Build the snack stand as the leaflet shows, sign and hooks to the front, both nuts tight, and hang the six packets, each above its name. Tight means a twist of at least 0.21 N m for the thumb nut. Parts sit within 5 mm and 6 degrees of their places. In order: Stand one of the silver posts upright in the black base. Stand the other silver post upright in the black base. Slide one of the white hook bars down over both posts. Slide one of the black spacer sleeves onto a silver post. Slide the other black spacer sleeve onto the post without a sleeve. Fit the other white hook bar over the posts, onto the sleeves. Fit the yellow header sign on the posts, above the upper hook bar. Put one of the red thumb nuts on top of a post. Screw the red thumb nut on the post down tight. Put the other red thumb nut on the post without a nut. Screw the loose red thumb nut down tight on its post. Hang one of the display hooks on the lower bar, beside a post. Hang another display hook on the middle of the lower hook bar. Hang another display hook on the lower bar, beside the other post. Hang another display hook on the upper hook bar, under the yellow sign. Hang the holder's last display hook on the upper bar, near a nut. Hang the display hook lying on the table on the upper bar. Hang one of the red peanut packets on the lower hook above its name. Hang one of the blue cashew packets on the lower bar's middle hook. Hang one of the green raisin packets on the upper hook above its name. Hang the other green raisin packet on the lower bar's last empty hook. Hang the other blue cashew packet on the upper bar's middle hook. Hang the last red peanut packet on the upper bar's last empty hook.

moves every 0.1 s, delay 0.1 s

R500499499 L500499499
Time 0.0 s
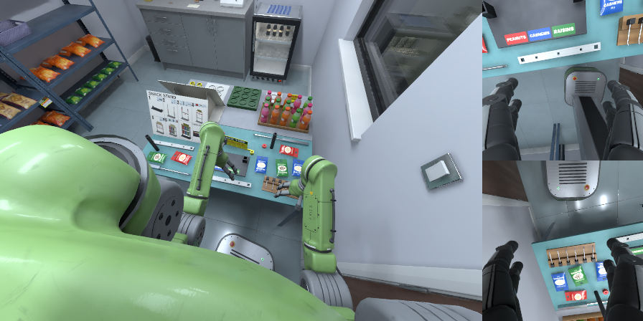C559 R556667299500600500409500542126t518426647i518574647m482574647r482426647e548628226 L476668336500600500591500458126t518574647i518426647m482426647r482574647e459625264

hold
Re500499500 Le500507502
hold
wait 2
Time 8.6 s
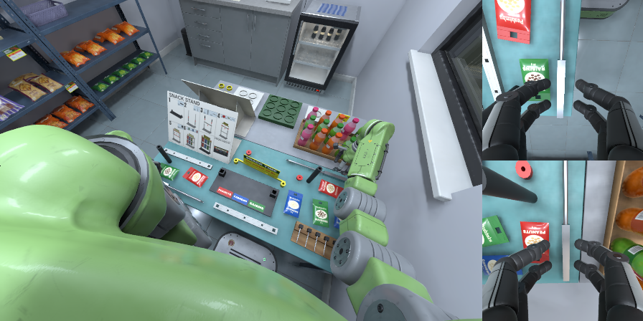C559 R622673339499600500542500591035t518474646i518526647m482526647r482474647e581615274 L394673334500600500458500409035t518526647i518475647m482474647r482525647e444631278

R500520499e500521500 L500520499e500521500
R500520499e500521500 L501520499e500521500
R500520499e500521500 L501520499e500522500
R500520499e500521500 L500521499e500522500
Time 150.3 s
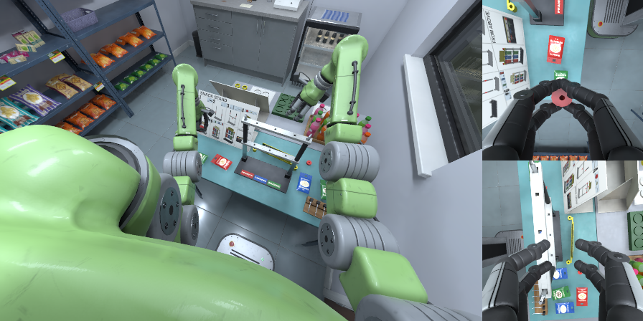C559 R558617375467593517548500588036t519475647i518526647m482526647r482475646e561583292 L454643380500600500458500409000t519501646i518494646m482493645r482507647e457606305

R524502506508502514500 L506485506
R522506505508502514500 L506486507
R520508505508502514500 L506486507
R518510505508502514500 L507487507
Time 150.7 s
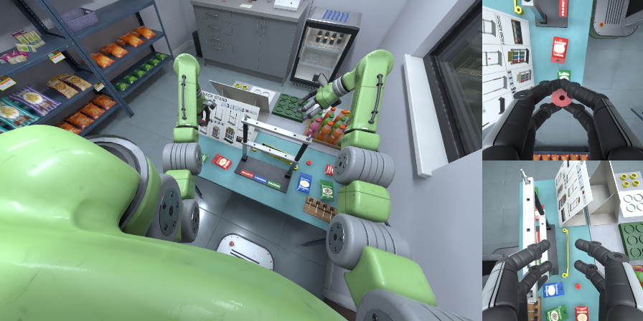C559 R567619379450582528550500587036t519475647i518526647m482526647r482475646e572586290 L456638383500600500458500409000t519501646i518494646m482493645r482507647e458601309

R515515503506502511500 L507487508
R510522502505502508500 L507487508
R506527501503501505500 L506487507
R502528500 L505489506
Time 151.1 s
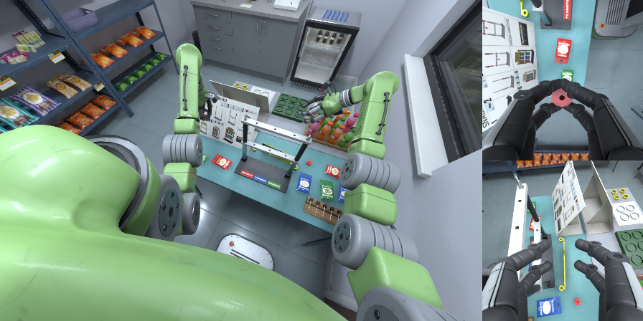C559 R572626381440571536552500585036t519475647i518526647m482526647r482475646e578591288 L459633387500600500458500409000t519501646i518494646m482493645r482507647e459596313

R500522498 L504492504
R499515496 L503495502
R500507496
R500502497
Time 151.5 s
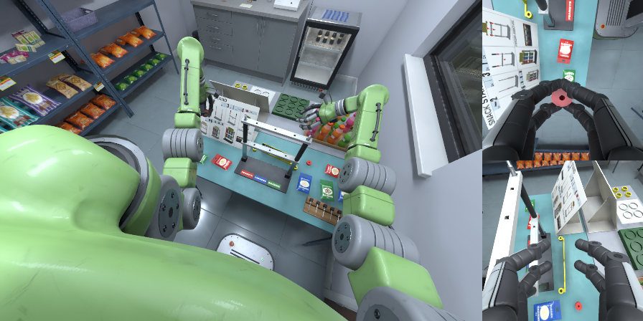C559 R572635381439570536552501586036t519475647i518526647m482526647r482475646e578595287 L461630389500600500458500409000t519501646i518494646m482493645r482507647e459593315

L500498498
hold
hold
hold
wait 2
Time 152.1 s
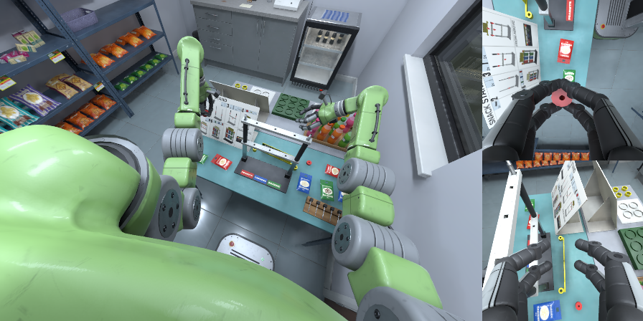C559 R572635381439570537552501585036t519475647i518526647m482526647r482475646e578596287 L461630389500600500458500409000t519501646i518494646m482493645r482507647e459593316

hold
R500500498 L501500498
R500503498e500503501 L501503498e500504503
R499508498e500508501 L500508498e500509503
R499513498e500513501 L500513498e500514503
R500517498e501516501 L500517499e500518503
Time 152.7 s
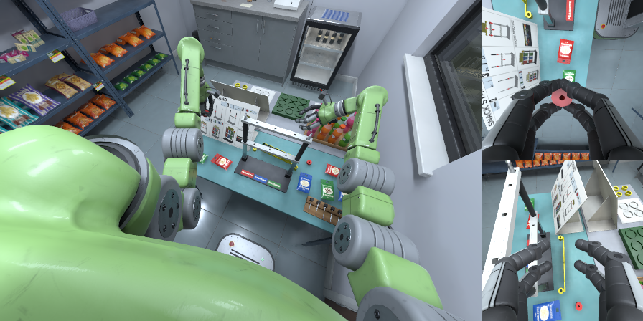C559 R572636381439571537552500585036t519475647i518526647m482526647r482475646e578596287 L461630389500600500458500409000t519501646i518494646m482493645r482507647e460593316

R500522498e501519501 L501522499e500522502
R500525498e501521501 L500525498e500525502
R500526498e501522501 L500526498e500526502
R500524498e501522501 L500524498e500524502
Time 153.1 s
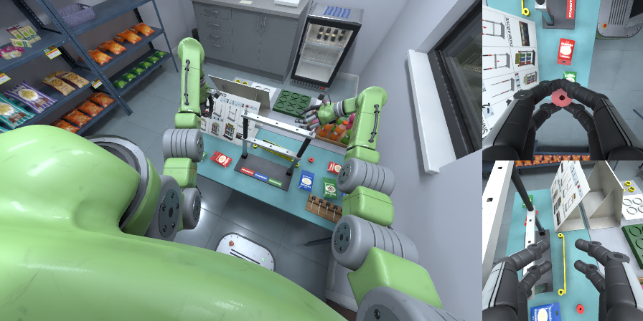C559 R572636381439570537552501585036t519475647i518526647m482526647r482475646e578596287 L461631389500600500458500409000t519501646i518494646m482493645r482507647e460594316

R500521498e501521501 L500522498e500522503
R500520498e501520501 L501521498e500522503
R500521498e501520501 L501520498e500522503
R500521498e501520501 L500521498e500522503
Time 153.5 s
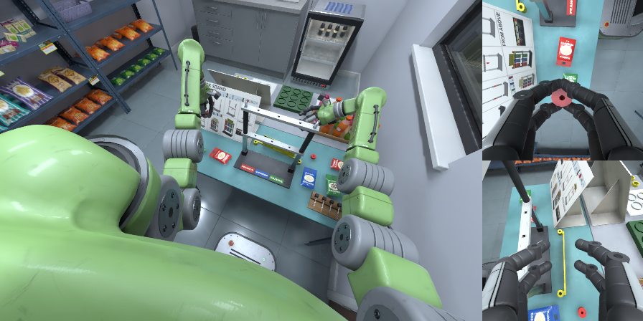C559 R572637381439570537552501585036t519475647i518526647m482526647r482475646e578596287 L461631389500600500458500409000t519501646i518494646m482493645r482507647e460594316

R500521498e501520501 L500522498e500522503
R500520498e501520501 L500520498e500521503
R500521498e501520501 L500520499e500522503
R500521498e501520501 L500521499e500522503
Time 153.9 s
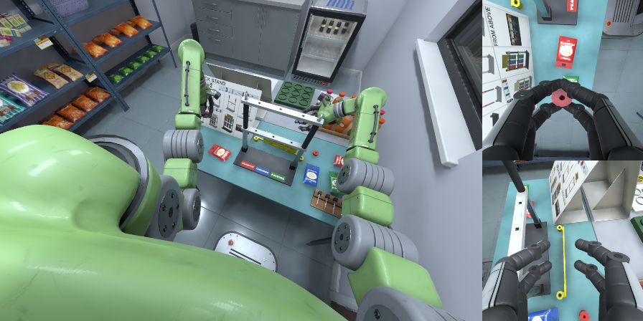C559 R572637381439570537552501585036t519475647i518526647m482526647r482475646e578596287 L461631389500600500458500409000t519501646i518494646m482493645r482507647e460594316

R500522498e501520501 L500522498e500522502
R500520498e501519501 L501520498e500521502
R500519498e501519501 L501520498e500521503
R500519498e501519501 L500520499e500521503
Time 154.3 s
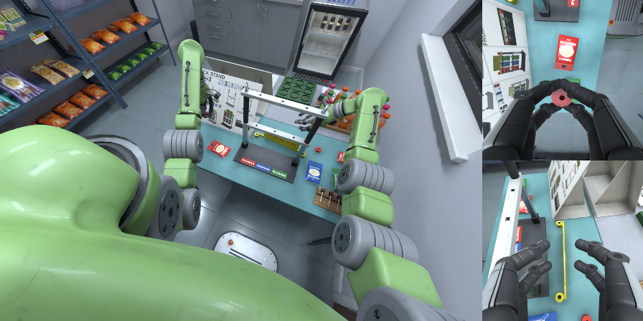C559 R572637381439571537552501585036t519475647i518526647m482526647r482475646e578596287 L461632389500600500458500409000t519501646i518494646m482493645r482507647e460594316

R500520498e501519501 L500520498e500521503
R500520498e501519501 L500519498e500521502
R500521498e501519501 L501520498e500521502
R500520498e501519501 L500520499e500520503
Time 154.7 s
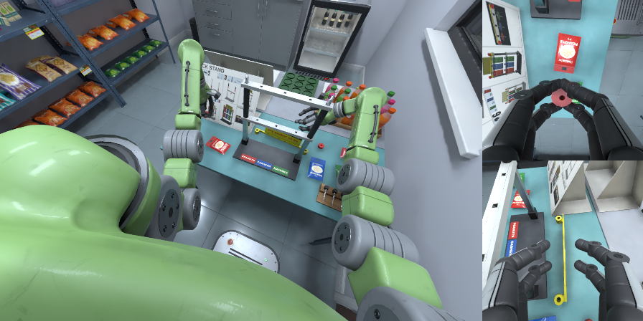C559 R572637381439570537552501585036t519475647i518526647m482526647r482475646e578596287 L461632389500600500458500409000t519501646i518494646m482493645r482507647e460594316

R500518499e501518501 L500519499e500519503
R500519499e501519501 L500519498e500520502
R500518498e501519501 L501517498e500519502
R500514498e501517501 L501514499e500516503
